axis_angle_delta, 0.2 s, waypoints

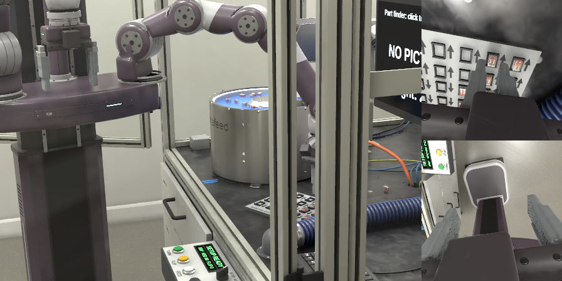R 337 -93 402, 0 0 -100, 0 -100 0, 94. L 404 531 51, 0 0 -100, 97 25 0, 18. Base. Camera 1789 -535 673, -85 46 -27, 48 88 -4

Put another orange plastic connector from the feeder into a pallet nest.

right position: 0.0 0.0 0.0; rotation: 0.73 -0.68 -0.02 0.1
left position: -0.3 0.0 3.8; rotation: -0.06 0.06 -1.00 1.0
base: 0.0 0.0 0.0
